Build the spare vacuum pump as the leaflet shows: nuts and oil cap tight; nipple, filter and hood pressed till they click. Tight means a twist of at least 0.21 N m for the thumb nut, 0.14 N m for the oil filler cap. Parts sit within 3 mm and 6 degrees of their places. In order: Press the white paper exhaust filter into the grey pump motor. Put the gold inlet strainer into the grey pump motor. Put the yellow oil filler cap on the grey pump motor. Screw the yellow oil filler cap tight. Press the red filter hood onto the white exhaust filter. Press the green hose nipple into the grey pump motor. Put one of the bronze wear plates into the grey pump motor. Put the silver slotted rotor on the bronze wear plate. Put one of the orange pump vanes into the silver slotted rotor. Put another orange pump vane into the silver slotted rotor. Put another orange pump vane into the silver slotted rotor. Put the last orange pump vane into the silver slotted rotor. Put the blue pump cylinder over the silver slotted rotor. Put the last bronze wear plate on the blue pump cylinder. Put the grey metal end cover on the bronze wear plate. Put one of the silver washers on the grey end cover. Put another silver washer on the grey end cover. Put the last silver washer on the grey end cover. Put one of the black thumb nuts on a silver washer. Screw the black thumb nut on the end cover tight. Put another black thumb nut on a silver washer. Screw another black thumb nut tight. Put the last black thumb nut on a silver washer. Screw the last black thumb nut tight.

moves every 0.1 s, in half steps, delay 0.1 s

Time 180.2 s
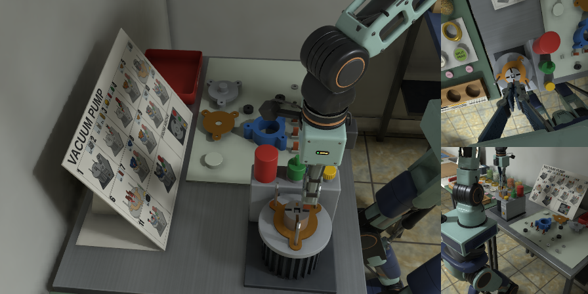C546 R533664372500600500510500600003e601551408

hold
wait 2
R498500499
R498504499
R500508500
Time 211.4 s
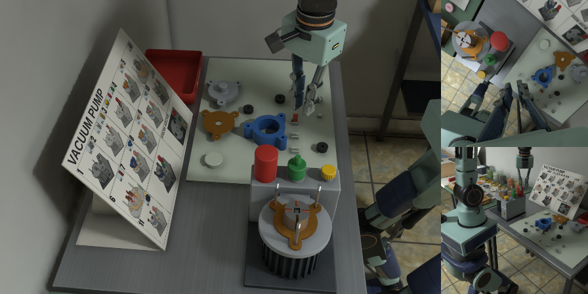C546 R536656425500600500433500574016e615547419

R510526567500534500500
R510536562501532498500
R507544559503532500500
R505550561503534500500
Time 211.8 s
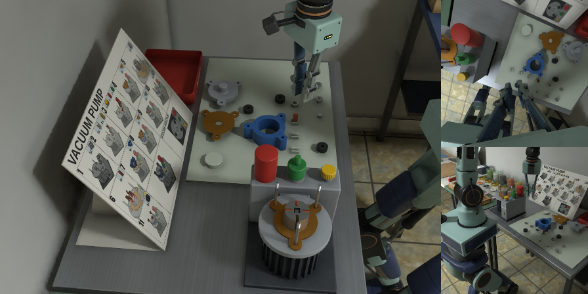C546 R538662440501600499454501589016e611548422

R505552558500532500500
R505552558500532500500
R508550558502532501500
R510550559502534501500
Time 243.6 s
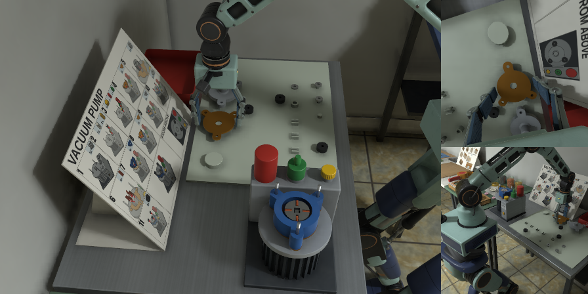C546 R493709467500600500400500509093e560586448

hold
R501498498500500500496
R501498498500500500493
hold
R501500498
hold
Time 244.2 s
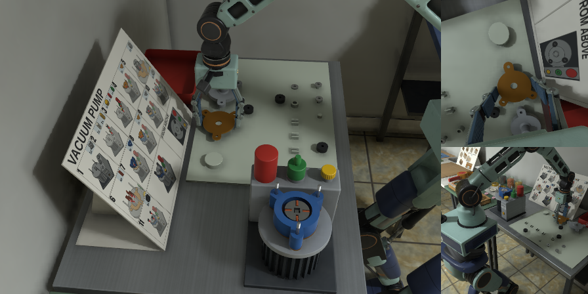C546 R493709467500600500400500509086e560585448

hold
hold
R500500500500500500460
R500500500500500500460
R500500500500500500460
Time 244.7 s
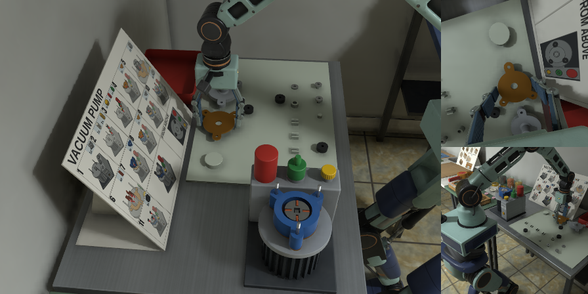C546 R493709467500600500400500509081e560585448

R500500500500500500460
R500500500500500500490
R500500500500500500490
R500500500500500500490
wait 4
R500492500
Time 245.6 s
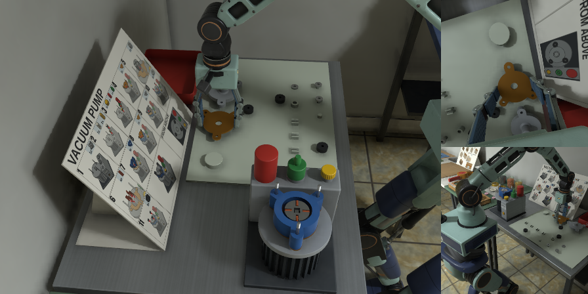C546 R493709467500600500400500509078e560585448

R503482500
R503470500
R500460500
R500446497
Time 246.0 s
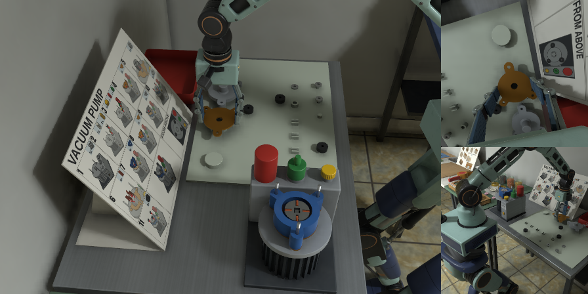C546 R493703467500600500400500509078e562582447

R504436493
R509424484
R515418476
R519414472
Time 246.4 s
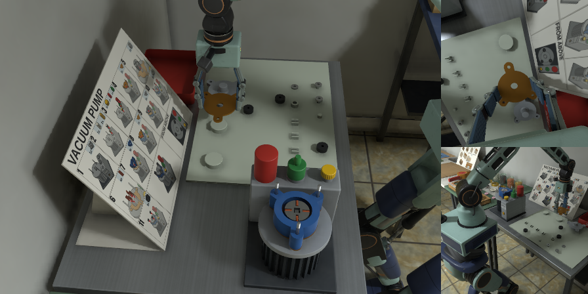C546 R495688464499600500400499509078e569573443

R521416470
R522420472
R521420473
R522418469
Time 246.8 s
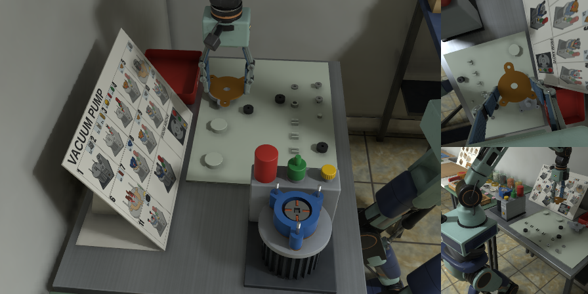C546 R500670457499600501400499509078e578564438

R521422460
R523440446
R527458433
R525478423
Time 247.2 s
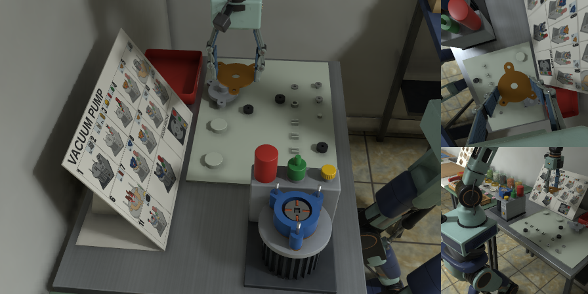C546 R505656446499600500400499509078e587557432

R524490418
R524496415
R525496413498500499500
R526496416
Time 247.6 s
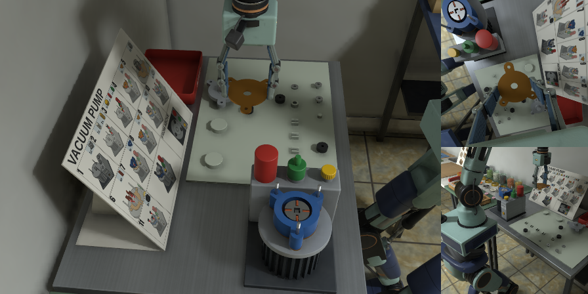C546 R511655428500600501400500509078e593554425

R526498416
R526500416
R526500416
R526500416
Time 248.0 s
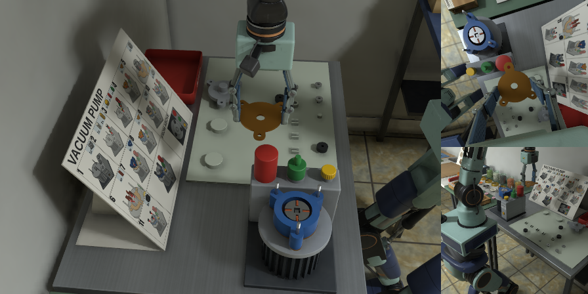C546 R516655409500600500400500509078e597552420

R527498417
R528496416
R530498414
R529502419
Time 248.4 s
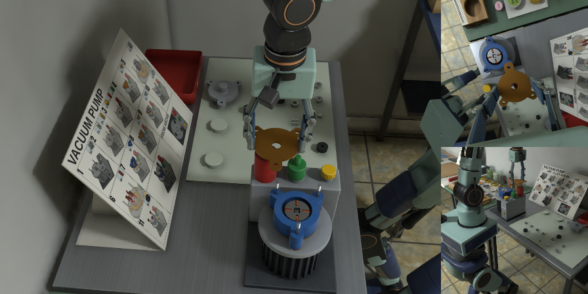C546 R522655390500600501400500509078e600551416

R529506422
R528510432
R527518441
R519528463
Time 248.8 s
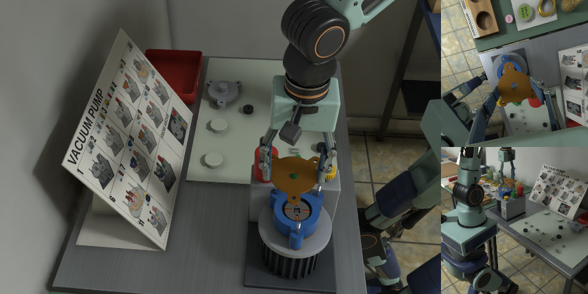C546 R529657375500600500400500509078e600551412

R509534484
R502528494
R500516497
R500506500
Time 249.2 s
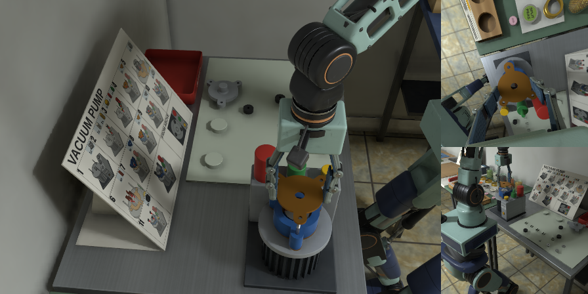C546 R530663373500600500400500509078e597552411

hold
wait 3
R500502500
R499506502
R500510503
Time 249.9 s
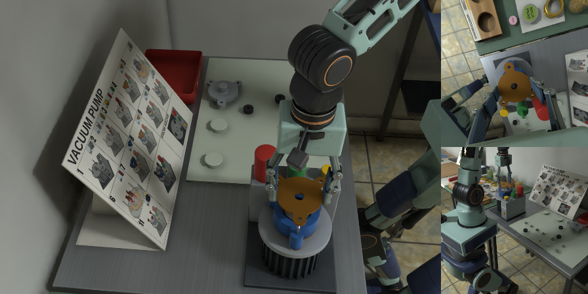C546 R530664373500600500400500509078e597552411

R500510503
R502508501
R500508500
R500508500
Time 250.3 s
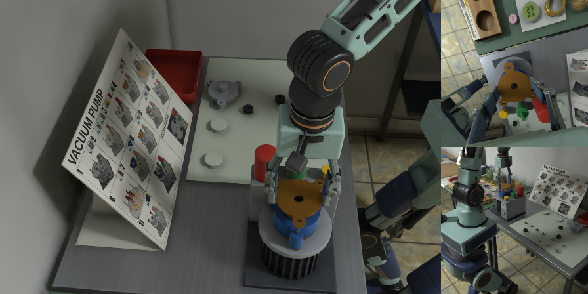C546 R530666373500600500400500509078e596553411

R500508500
R500506500
hold
hold
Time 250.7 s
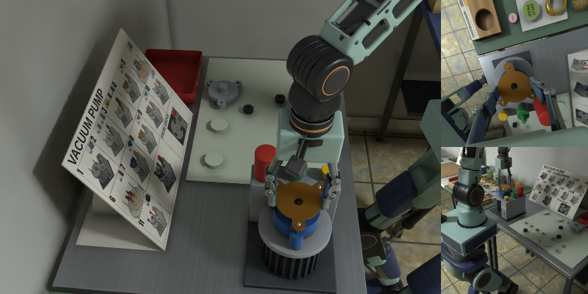C546 R530668373500600500400500509078e595553411

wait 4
R498500499
R500502497
R500504497
R501504498
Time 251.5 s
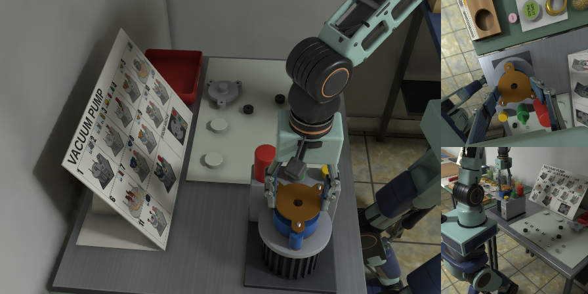C546 R529669373500600500400500509078e594553411

R502504501
R502506501
R500498500
hold
